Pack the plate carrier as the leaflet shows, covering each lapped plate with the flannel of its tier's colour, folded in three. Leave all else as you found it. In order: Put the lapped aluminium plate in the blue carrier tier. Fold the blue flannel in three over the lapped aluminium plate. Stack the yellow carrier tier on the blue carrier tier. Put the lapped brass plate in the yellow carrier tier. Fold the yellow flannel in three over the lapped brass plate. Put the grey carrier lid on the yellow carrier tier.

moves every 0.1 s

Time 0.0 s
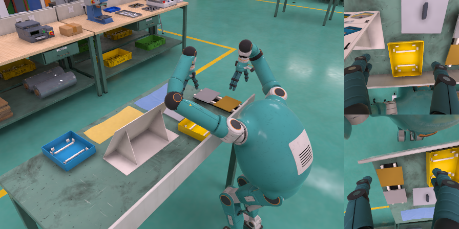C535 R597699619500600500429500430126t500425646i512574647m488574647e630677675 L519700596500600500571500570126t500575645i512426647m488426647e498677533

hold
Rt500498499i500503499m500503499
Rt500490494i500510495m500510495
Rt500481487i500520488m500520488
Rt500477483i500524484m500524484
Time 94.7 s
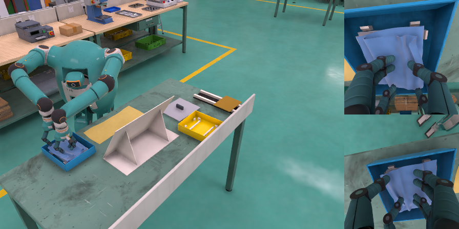C535 R338745538500600499571501570050t500466646i512533647m488533647e287667589 L355750527489599511429500430026t500521645i512478646m488478646e407678577

L499509502t500487496i500510497m500510497
R499499500 Lt500499500i500502500m500501500
R499494500 Lt500496499i500504499m500504499
R498488500 Lt500498500i500502500m500502500
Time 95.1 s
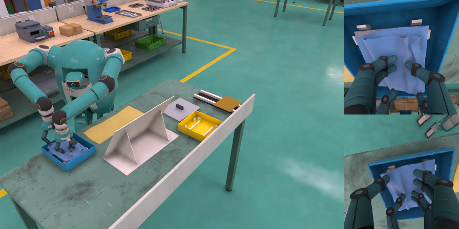C535 R337744538500600499571501570050t500466646i512533647m488533647e286666589 L355751527489599511429500430016t500516644i512483645m488483645e407679577

R498484499 Lt500498500i500502500m500502500
R498483499 Lt500500501i500500501
R498484499
R498486499
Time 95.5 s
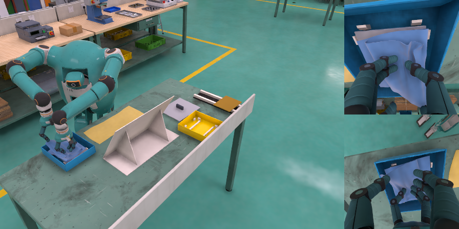C535 R337737538500600499571501570050t500466646i512533647m488533647e285662590 L355751527489599511429500430014t500516645i512484646m488484645e407679577

R498491500
Lt500501500m500499501
R500500500
hold
Rt500499500
L500503500497500497500
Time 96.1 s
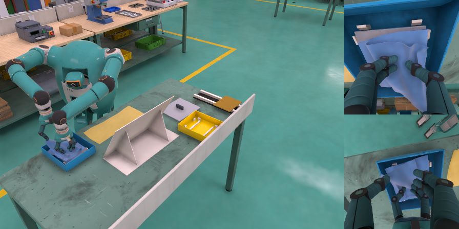C535 R336735538500600500571501570050t500466646i512533647m488533647e285661590 L355751527489599511429500430016t500516645i512484646m488483646e407679577

L500505499495500495500
hold
L500503500498500499500
R499498498 L502503499
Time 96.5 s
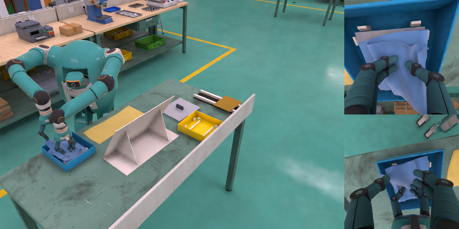C535 R336735538500600500571500570050t500466646i512533647m488533647e285662590 L354752527493600506429500430015t500517645i512485645m488484646e407678577

R498496498 L504503497500500500500
R498495498 L504503496i500498501
R498495498 L504503497
R498495497 L506503497
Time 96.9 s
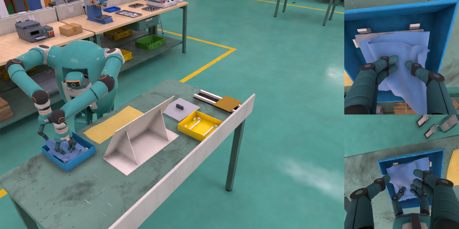C535 R336734538500600500571500571049t500467645i512533647m488533647e285661590 L355752526493600506429499430015t500517645i512486645m488484646e407678577

R497496497t500498500 L506503497500500499500
L505503498
Rt500497500
hold
hold
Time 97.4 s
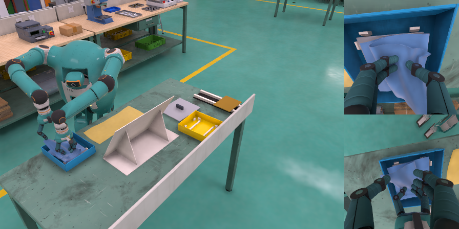C535 R336733537500600500571500571049t500467645i512533647m488533647e285661590 L356752525494600506429500430015t500517645i512486645m488484646e407678577

R498499500496501499500
R497500501491501498500t500496500e483487504
R497501502488500497500
R498501502487500496500
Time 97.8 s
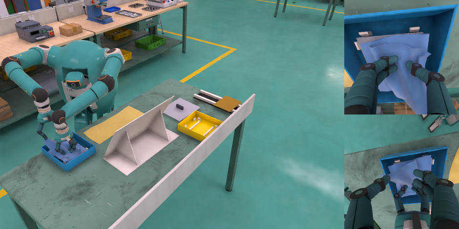C535 R335734537504599489571505570049t500466645i512533647m488533647e279657591 L356752525494600506429500430016t500517645i512485645m488484646e407678578

R498501502487501495500
R497500502487501495500
R496501502486501496500
R496501502486501496500
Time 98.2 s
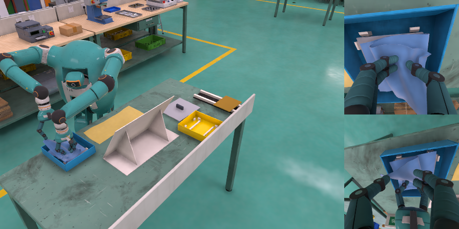C535 R335734537510595470572514568050t500466645i512533647m488533647e270653594 L356752525494600506429500430016t500517645i512485645m488484646e407678578

R497501502486500496500e488488506
R499503503487500495500t500501500
R499504503487500495500t500502500
R499502502487500495500
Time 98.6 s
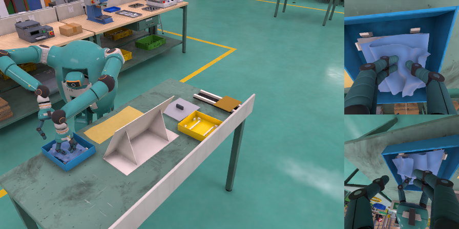C535 R334735538516586452573522564052t500464645i512533647m488533647e265650596 L357752525494600506429500430015t500517645i512486645m488484646e407678577

R499503503487500496500
R499503502487500496500t500501500
R499503502487500495500
R499502501487500495500
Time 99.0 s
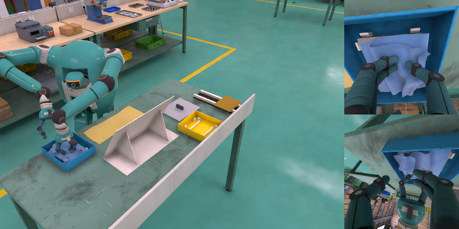C535 R334736539522574437575529560050t500465645i512533647m488533647e260655596 L357752525494600506429500430015t500517645i512486645m488484646e407678577

R499501500492500497500
hold
R500500499499500500500
R500501500 L501503500
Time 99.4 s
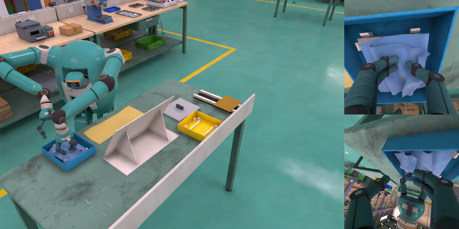C535 R334736539524569431576531557050t500466645i512533647m488533647e257659597 L357752525494600506429500430015t500517645i512486645m488484646e407678577

hold
R500500499501499500500t500504500i500496500m500496500
R502501499505499501500t500511500i500489500m500489500
R504502499510498503500t500508499i500494499m500494499
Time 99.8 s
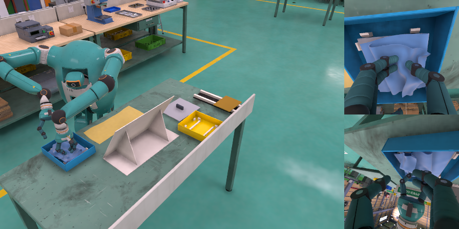C535 R334736539524571433575530559043t500470645i512529647m488529647e258658597 L357752525494600506429500430015t500517645i512486645m488484646e407678577

R507503499514498504500t500502500i500498500m500498500
R507504499517497505500t500502500i500499500m500499500
R507505498518497506500t500513497i500490498m500490498
R507504497518497505500t500503500i500497500m500497500
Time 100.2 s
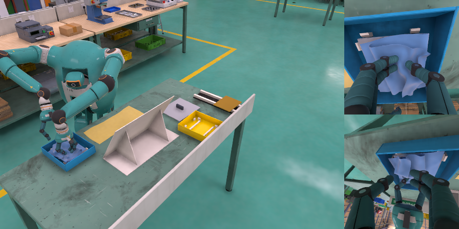C535 R336738539520585452571521567030t500477645i512524646m488524646e267651596 L357752525494600506429500430015t500517645i512486645m488484646e407678577

R508505498519497505500t500506498i500495499m500495499
R508505499519497505500t500496501i500501501m500501501
R508506499519497506500t500497501i500501501m500501501
R507508499518497506500
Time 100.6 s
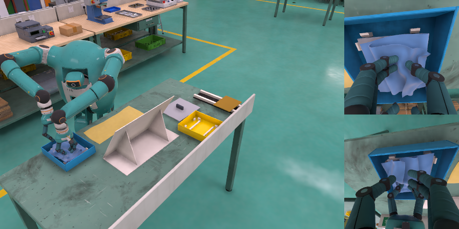C535 R339740538515596478567507574026t500478644i512521646m488521646e275656592 L357752525494600506429500430015t500517645i512486645m488484646e407678577

R506517500514497504500
R504526500509498503500
R502526500
R501520500501500501500e507510499
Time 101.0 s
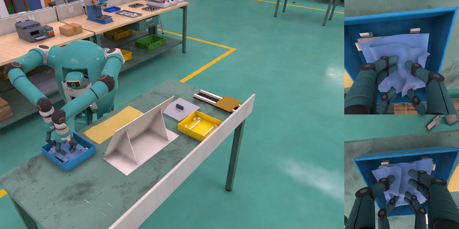C535 R341749539510599493564498576028t500477645i512522647m488522647e282666589 L357752525494600506429500430015t500517645i512485645m488484646e407678577

R500510500
R500504500
hold
R499503499
Ri500501501
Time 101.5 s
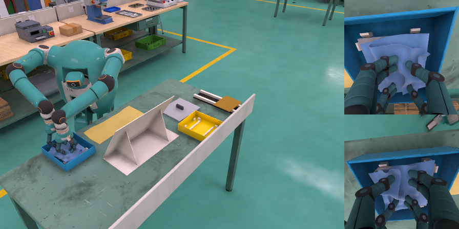C535 R341752539510599493565498576028t500477645i512521646m488522647e283667590 L357752525494600506429500430015t500517645i512486645m488484646e407678578

Ri500501501
Rt500495501i500506501m500505500
R498502497t500484500i500517501m500513500 Lt500504501i500495502m500496501
R496502495t500475500i500527500m500519500 L500502499t500509501i500489502m500491501
R496502496t500475499i500528499 Lt500513501i500486501m500488500
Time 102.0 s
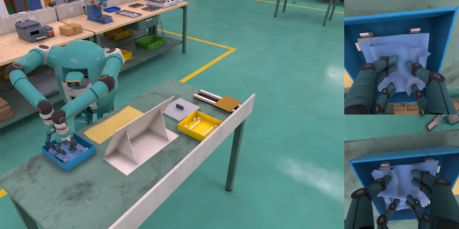C535 R341752538510599493565498576051t500464646i512532646m488533647e283667589 L357752525494600506429500430019t500519645i512484645m488481647e407678577

R497501497t500481499i500523499 L500501500t500512501i500486501m500489500
R499498498t500488499i500516499 L501498500t500511500i500486501m500491499
R500493498t500489499i500515499 L501494499t500508500i500488501m500494500
R500486499t500497499i500508499 L500487500i500491501m500499500
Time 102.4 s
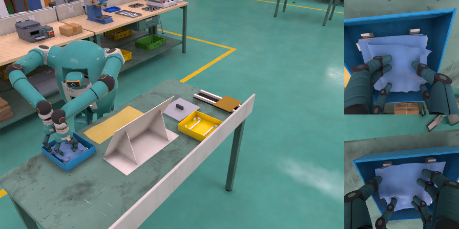C535 R340751537510599493565499576083t500447645i512553646m488541647e283667589 L357751525494600506429500430045t500532645i512470646m488470646e407678577

R500483500t500512501i500490501m500492500 L500484501t500499500i500499500
R500489501t500528499i500476501m500483498 L500490500i500503500
Rt500505501i500495501m500502500 L500497500t500497500i500504500
Rt500501500i500498500m500498500 Li500503500
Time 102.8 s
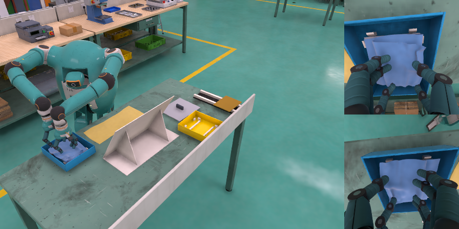C535 R340746537510599493565499576054t500465645i512539647m488531646e282664590 L357746525494600506429500430044t500531645i512469646m488471646e408675577

Rt500492501i500503500m500511501
R500500500
R500499500t500498500i500499500m500506500 L500499500
R500491500 L501491500
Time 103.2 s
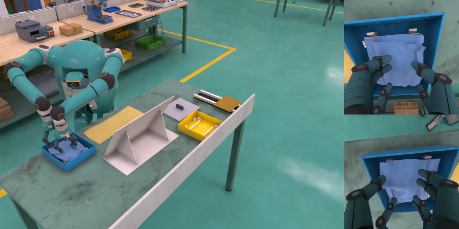C535 R340746537510599493565499576068t500457646i512543646m488541647e282664590 L357746525494600506429500430043t500530645i512471646m488471646e408675577

R500481500501500501500 L502481499
R499474501503500503500e507484503 L506474494498500498500
R497473503504500506500 L511473490496500496500
R497475503504500507500 L513475490496500496500
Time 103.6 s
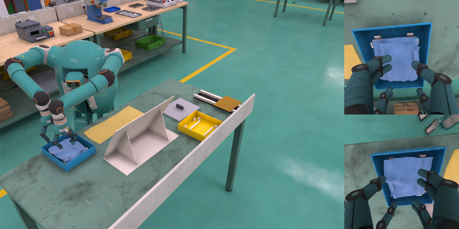C535 R339735538506600496565499576068t500457645i512542646m488542647e284658591 L359736522497600503429500430043t500530645i512471646m488471646e408669578

R498482502504500506500 L512482492497500497500
R498490501 L507490495498500498500
R499497500501500501500
hold
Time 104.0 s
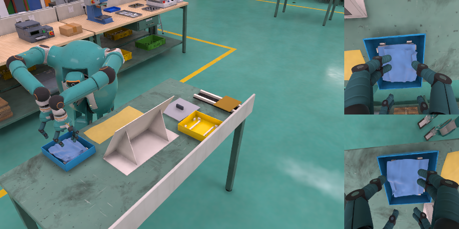C535 R338730538500600500565500576068t500457645i512542646m488542647e287656591 L363730520500600500429500430043t500530645i512471646m488471646e409666578

hold
hold
hold
R500486500 L500487500
R500471500 L500471500
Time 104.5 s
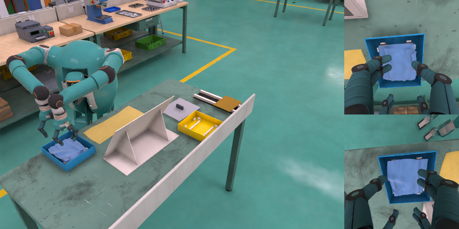C535 R338726538500600500565500576068t500457645i512542646m488542647e287656591 L363727520500600500429500430043t500530645i512471646m488471646e409665578

R500458500e503479506 L500457501
R501454500e505477507 L500453501
R501448500e506477507 L500449500
R501449501e508480507 L500451500
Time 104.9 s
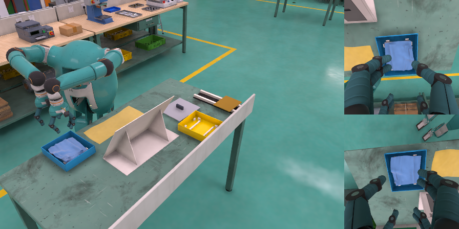C535 R339706538500600500565500576068t500457645i512542646m488542647e288647594 L363706520500600500429500430043t500530645i512471646m488471646e408655580

R501448500e511480508 L500449500
R500450500e514483508 L500450501
R500457500e514487506 L500458501
R500466500e513490506 L500466500
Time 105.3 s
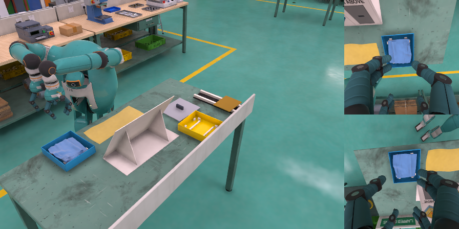C535 R339686538500600500565500576068t500457645i512542646m488542647e293639598 L363686521499600500429499430043t500530645i512471646m488471646e401646583

R500482500 L500482499
L500492499
hold
hold
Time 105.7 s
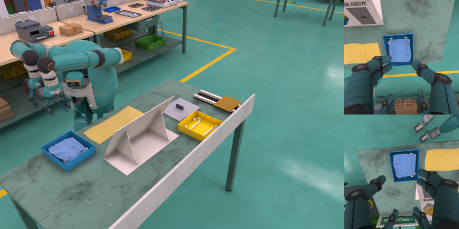C535 R339683538500600500565500576068t500457645i512542646m488542647e295638598 L363683520500600500429500430043t500530645i512471646m488471646e397645584

hold
B500500503
B500501508
B501502513
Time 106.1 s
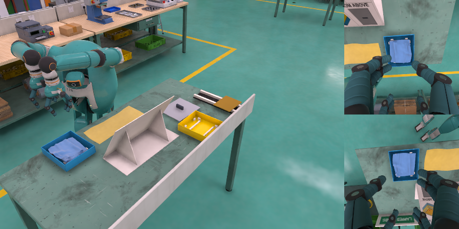C535 R341683538500600500563500577068t500457645i512542646m488542647e296638598 L365683521500600500430500429043t500530645i512471646m488471646e398645584

B501503518
B501504524
B501504530
B502505535
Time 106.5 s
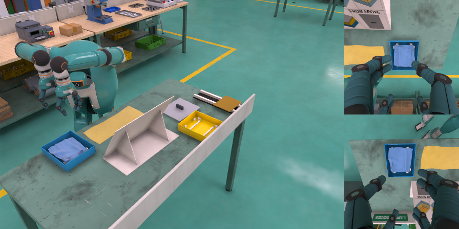C535 R352683538500600500557500582068t500457645i512542646m488542647e303638594 L378683522500600500435500424043t500530645i512471646m488471646e405645587

B502506540
B502507545
B502507549
B502508554
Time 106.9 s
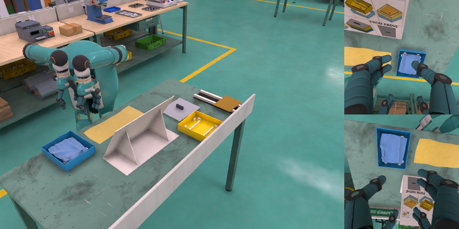C535 R374683539500600500546500589068t500457645i512542646m488542647e316638588 L401683526500600500447500416043t500530645i512471646m488471646e418645595

B502508559
B502509563
B503510566
B503510569
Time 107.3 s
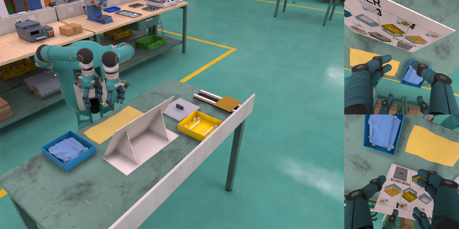C535 R402683545500600500528500596068t500457645i512542646m488542647e335638582 L431683538500600500464500407043t500530645i512471646m488471646e435645608

B503510573
B503511576
B503512578
B503512580
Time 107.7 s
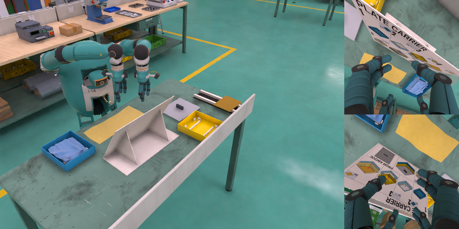C535 R434683559500600500505500600068t500457645i512542646m488542647e360638581 L464683559500600500486500401043t500530645i512471646m488471646e451645628

B503512582
B503512585
B503512585
B503513587
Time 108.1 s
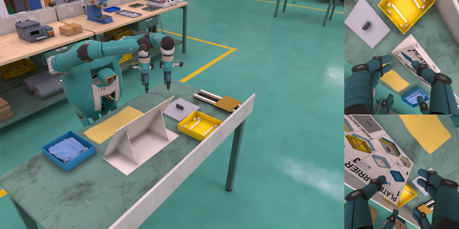C535 R464683583500600500480500598068t500457645i512542646m488542647e387638585 L493683591500600500511500401043t500530645i512471646m488471646e464645653

B503513587
B504513587
B504512588
B503512588
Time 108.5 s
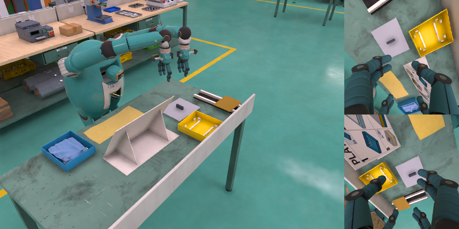C535 R489683615500600500455500589068t500457645i512542646m488542647e414638597 L515683630500600500537500407043t500530645i512471646m488471646e470645683

B503513585
B503513585
B503512583
B503512582
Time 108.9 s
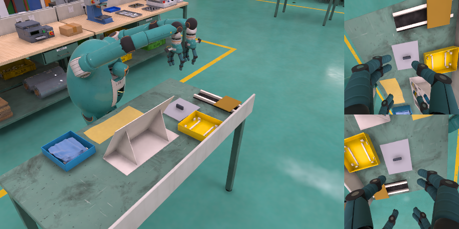C535 R503683651500600500434500575068t500457645i512542646m488542647e435638615 L525683672500600500559499419043t500530645i512471646m488471646e468645712

B503512579
B503511577
B503510574
B503510571
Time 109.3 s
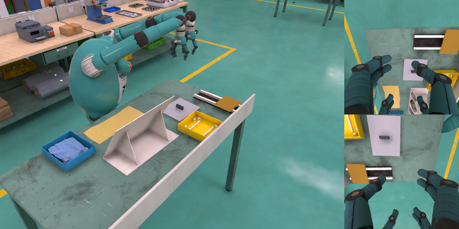C535 R508683685500600500419500558068t500457645i512542646m488542647e450638635 L524683711500600500576499434043t500530645i512471646m488471646e460645737

B503510567
B503509564
B502509560
B502508556
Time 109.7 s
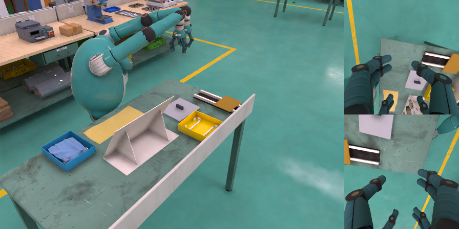C535 R506683714500600500409500542068t500457645i512542646m488542647e459638654 L518683742500600500586500450043t500530645i512471646m488471646e449645756

B502507551
B502507546
B502506542
B502505537
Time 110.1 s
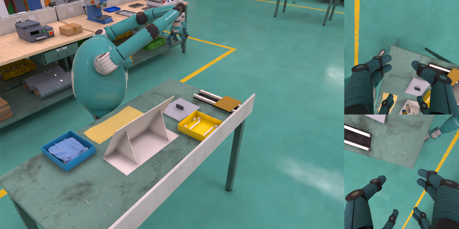C535 R502683734500600500404500530068t500457645i512542646m488542647e463638669 L509683763500600500592500462043t500530645i512471646m488471646e438645769

B501505532
B501504526
B501503521
B501502516
